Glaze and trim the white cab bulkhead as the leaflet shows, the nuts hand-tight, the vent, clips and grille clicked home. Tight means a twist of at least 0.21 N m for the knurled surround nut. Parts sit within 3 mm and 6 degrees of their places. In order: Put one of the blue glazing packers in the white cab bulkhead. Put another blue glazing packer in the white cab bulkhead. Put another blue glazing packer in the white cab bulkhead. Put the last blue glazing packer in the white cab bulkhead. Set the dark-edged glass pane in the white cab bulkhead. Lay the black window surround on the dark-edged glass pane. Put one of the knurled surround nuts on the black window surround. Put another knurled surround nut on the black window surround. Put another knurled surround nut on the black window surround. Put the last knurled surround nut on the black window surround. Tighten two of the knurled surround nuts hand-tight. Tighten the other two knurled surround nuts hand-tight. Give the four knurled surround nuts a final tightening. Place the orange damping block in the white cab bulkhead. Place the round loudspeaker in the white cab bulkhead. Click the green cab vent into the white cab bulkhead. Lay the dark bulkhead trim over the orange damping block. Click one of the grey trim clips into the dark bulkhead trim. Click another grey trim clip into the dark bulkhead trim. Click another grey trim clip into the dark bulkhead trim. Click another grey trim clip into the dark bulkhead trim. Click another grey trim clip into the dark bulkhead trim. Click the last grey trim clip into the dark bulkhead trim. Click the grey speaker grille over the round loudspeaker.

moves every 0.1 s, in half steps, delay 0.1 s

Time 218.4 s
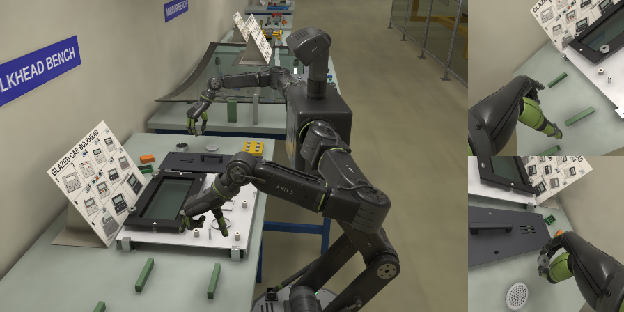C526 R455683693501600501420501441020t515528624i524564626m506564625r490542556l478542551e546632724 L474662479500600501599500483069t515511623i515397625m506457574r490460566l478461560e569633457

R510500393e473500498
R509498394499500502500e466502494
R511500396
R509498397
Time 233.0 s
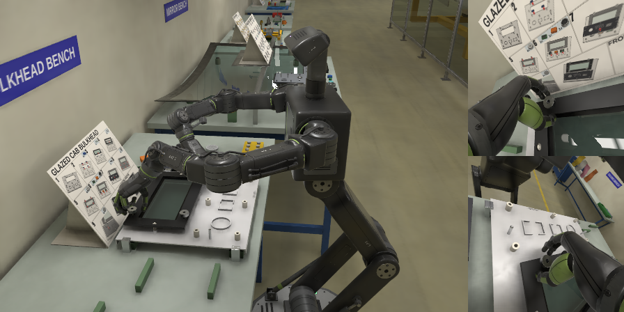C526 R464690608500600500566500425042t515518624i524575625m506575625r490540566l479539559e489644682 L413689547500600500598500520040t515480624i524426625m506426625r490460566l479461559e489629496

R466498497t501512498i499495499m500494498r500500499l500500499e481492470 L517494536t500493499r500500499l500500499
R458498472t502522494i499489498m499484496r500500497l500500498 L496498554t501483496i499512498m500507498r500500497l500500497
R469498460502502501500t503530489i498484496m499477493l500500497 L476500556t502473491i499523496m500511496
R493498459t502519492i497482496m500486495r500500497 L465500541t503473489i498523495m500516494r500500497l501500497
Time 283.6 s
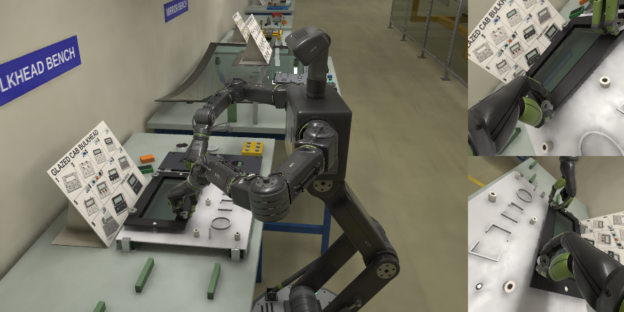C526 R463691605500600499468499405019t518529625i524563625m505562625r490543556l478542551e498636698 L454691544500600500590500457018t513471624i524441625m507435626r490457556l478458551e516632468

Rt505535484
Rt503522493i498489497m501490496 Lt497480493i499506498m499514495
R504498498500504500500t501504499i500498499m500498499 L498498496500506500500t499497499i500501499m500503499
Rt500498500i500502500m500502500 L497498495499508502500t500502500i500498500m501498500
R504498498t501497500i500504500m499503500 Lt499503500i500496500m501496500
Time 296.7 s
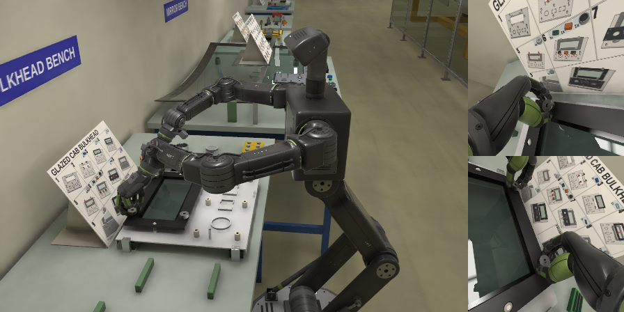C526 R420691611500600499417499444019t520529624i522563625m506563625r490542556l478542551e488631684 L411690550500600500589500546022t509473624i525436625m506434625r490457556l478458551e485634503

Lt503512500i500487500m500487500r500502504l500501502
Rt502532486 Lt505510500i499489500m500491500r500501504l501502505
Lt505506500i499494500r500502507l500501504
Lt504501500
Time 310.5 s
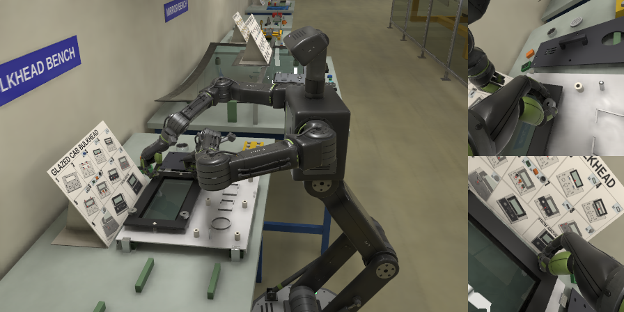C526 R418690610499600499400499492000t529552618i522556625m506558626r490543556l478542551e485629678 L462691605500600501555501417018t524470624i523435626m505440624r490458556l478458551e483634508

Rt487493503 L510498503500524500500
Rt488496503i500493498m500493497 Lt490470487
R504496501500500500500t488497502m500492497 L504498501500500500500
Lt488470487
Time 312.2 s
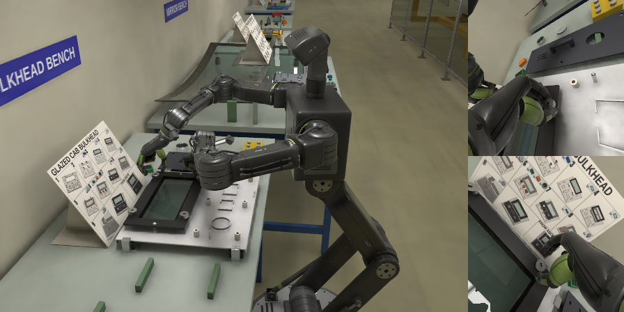C526 R418687611499600499402499478047t514514624i524576625m506576625r490541564l479540558e486628679 L462691605500600501541501409018t523470624i523435626m505440624r490457556l478458551e483634507

R502496501499426502500t501502500r500499501e508504518 Lt486469486e499498502
R502496501499430502500r500499501
R502496501500430503500l500499501
R502498501502430501500 Lt485469486
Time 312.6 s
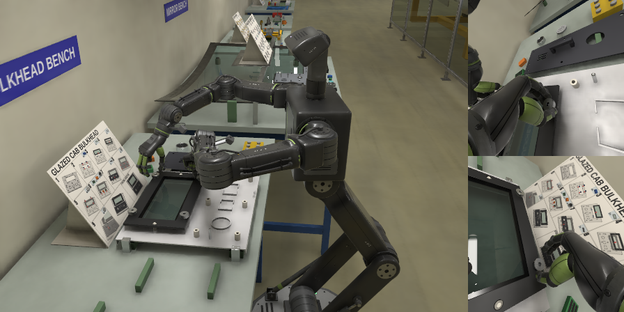C526 R418687611499600499428498430044t515517624i524576625m506577625r490540566l478540559e488628683 L462691605499600501541501409018t522470624i523435626m505440624r490457556l478458551e483633507

R501498498502430501500e489554470
R504498498499446502500
R504502501499476502500
hold
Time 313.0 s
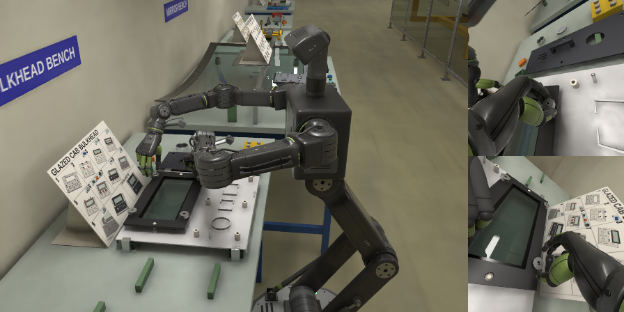C526 R418687611499600498464498407044t515517624i524576625m506577625r490540566l478539560e486637679 L462691605500600501541501409019t521471624i523435626m505439624r490457556l478458551e483632507

R503496500l501500500
R503496500500500500500
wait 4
R500498500
hold
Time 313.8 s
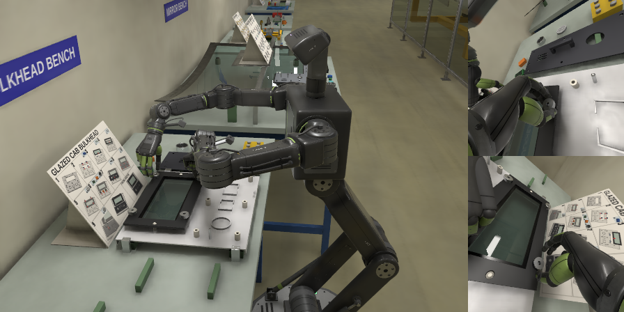C526 R419687611499600498465498406044t515517624i524576625m506577625r490540566l479539560e486638679 L462691605500600501541501409019t521471624i523435626m504439624r490457556l478458551e483633507

R502498501
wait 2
R503500500
R507506501
R511512502
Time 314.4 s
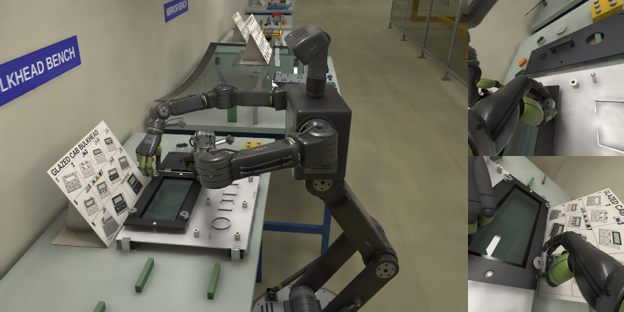C526 R418687611499600498465498406044t515517624i524576625m506577625r490540566l479539560e486638679 L462691605500600501541501409019t521471624i523435626m504439624r490457556l478458551e483633507

R510514503
R506512502
R503506500
R501500498
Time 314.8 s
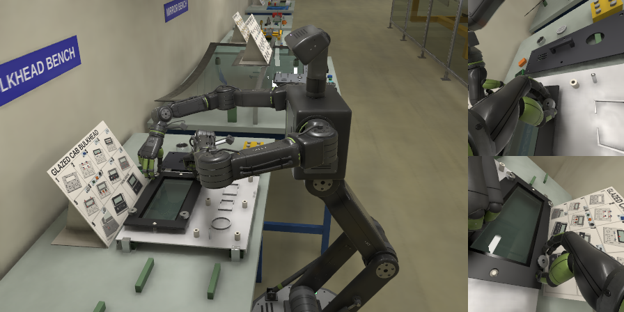C526 R420690611499600498465498407044t515517624i524576625m506577625r490540566l479539560e487640680 L462691605500600501541501409019t521471624i523435626m504439624r490457556l478458551e483633507

hold
hold
Rt500505500i500495500m500495500
R502498501
Rm500495500
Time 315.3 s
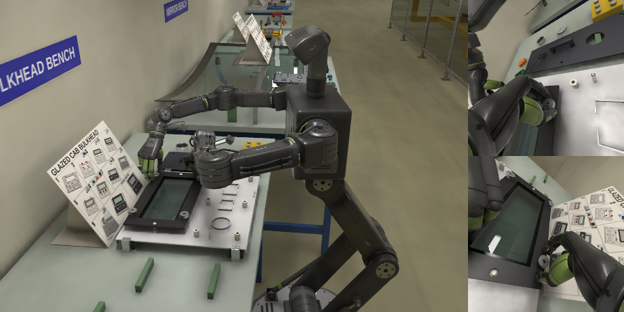C526 R420690611499600498465498407042t515518624i524575625m506576625r490540566l479539560e487640680 L462691605500600501541501409019t521471624i523435626m504439624r490457556l478458551e483633507

Rt500504500i500496500m500495500
Rt500504500i500496500m500495500
Rt500504500i500496500m500495500
Rt500504500i500496500m500495500
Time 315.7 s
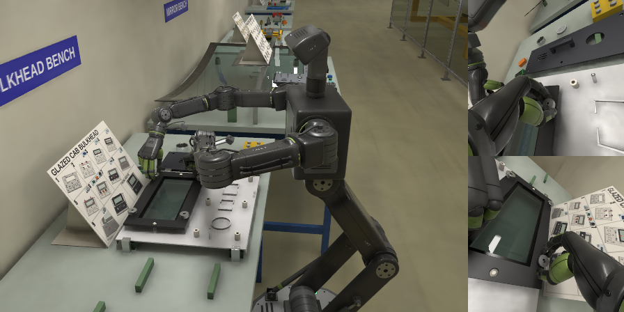C526 R419690611499600498465498407030t515524624i524569625m506568625r490540566l479539560e487640680 L462691605500600501541501409019t521471624i523435626m504439624r490457556l478458551e483633507

R503498500t500504500i500496500m500495500
Rt500499500i500496500m500495500
Rt500505499i499498500m500498499
Rt502519495i498493498m499492497r500500498l500501498
Rt503531489i498487496m499487494r500500497l500500497
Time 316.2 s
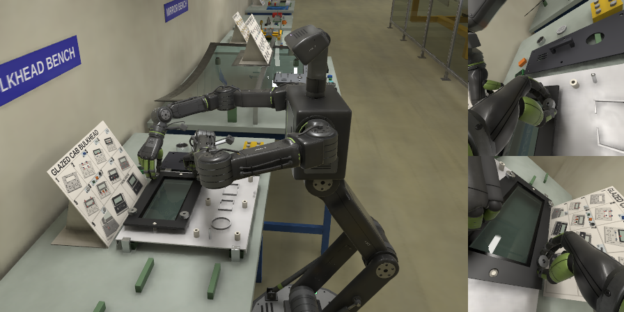C526 R419690611499600498465498406023t515526624i524565625m506564625r490540566l479539560e487640680 L462691605500600501541501409019t521471624i523435626m505439624r490457556l478458551e483633507

R503498500500504500500t504533487i498485495m499485493r500500497
R503498500500520500500t504533486i498483494m499483492r500500497l501500497
R503498500500540500500t504532487r500500497
R503496500500550500500t505532487m500485493r500500497l501501498
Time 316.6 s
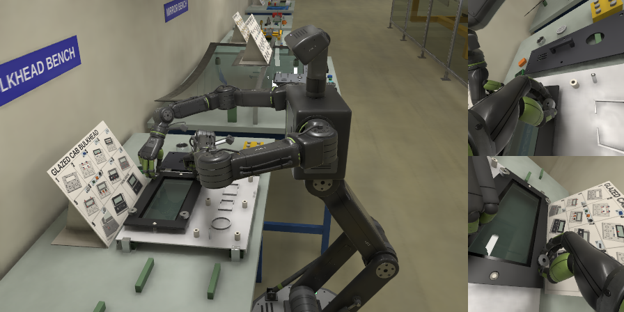C526 R420690612499600498455498411019t513529624i524565625m505562625r490540562l479539556e487639681 L462691605500600501541501409019t521471624i523435626m504439624r490457556l478458551e483633507

R503496500500550500500t507532487i497483494r500500497l500500498
R500496500498552499500
R500496500498550499500t512532487m500484493r500501497l500500498
R502496501500538500500e495486496
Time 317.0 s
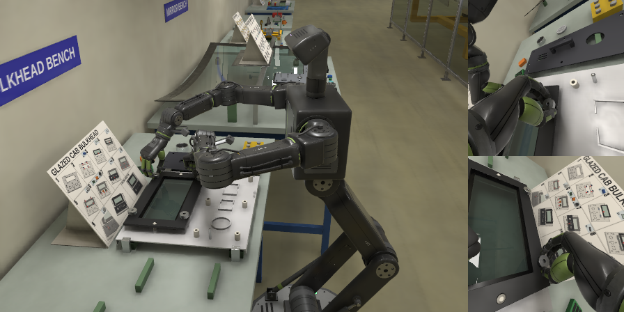C526 R420690611499600498425498434017t507530623i525563625m505563625r490540559l479539553e489636685 L462691605500600501541501409019t521471624i523435626m504439624r490457556l478458551e483633507

R502496501500526500500t517532487l500501499
R502496501500520500500
R503496500500518500500t518532487i496483494r499501499l500501499
R505496494500516500500t516530487i496481493m500490495l500501499
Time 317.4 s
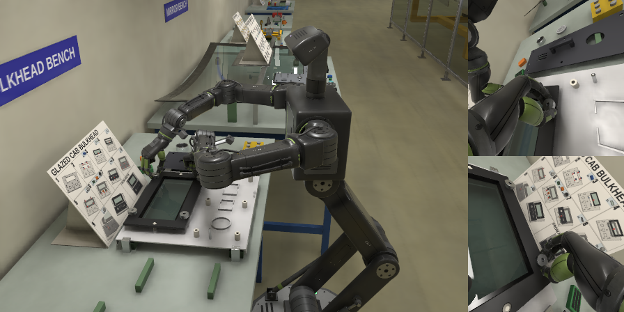C526 R419690612498600499414498449014t509532623i525564625m505558624r490541557l479540552e489634685 L462691605500600501541501409019t521471624i523435626m505440624r490457556l478458551e483633507

R507494492498516499500
R506494490498510499500t516529487i495479492m501494497r500502499
hold
hold
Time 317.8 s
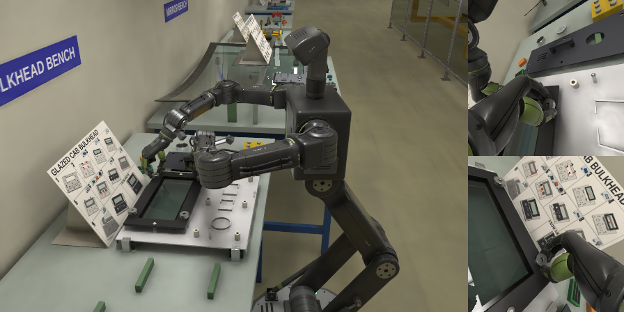C526 R419690613498600499409498458011t510533623i523565626m506554622r490543556l478541551e489634685 L462691605500600501541501409019t520471624i523436626m505440624r490457556l478458551e483633507

hold
R507494485498516499500t515528487m499497498
R509494484498534499500
R509494484498540499500i499478491m500499500e485494474
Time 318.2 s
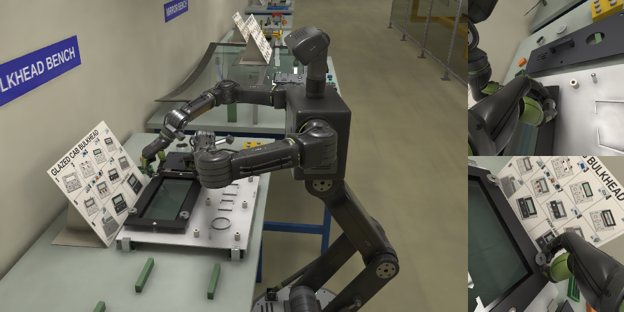C526 R419691614498600499406498466010t511534623i522565625m506553621r490543556l478541551e488634684 L462691605500600500541501409019t520472624i523436626m505440624r490457556l478458551e483633507

R507494482498538499500e487490475
R504494483498522499500e490496481
hold
R506494481500500500500t518528487i494478491
